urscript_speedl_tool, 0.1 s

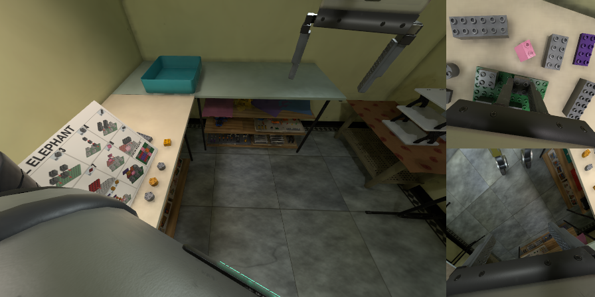R 193 126 278, 0 100 0, -91 0 42, 110. L -656 533 207, -17 98 0, 0 0 100, 30. Base. Head 25 50. Camera 1345, 0 77 64, 100 0 0

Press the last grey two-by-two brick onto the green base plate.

speedl(in_tool([0.000, 0.000, 0.000, 0.00, 0.00, 0.00]), a=5) # right
rq_move(0) # right
speedl(in_tool([0.002, -0.007, -0.003, 0.00, 0.00, 0.00]), a=5) # left
rq_move(208) # left
set_base([0.000, 0.000, 0.00])
set_head([0.00, 0.00])
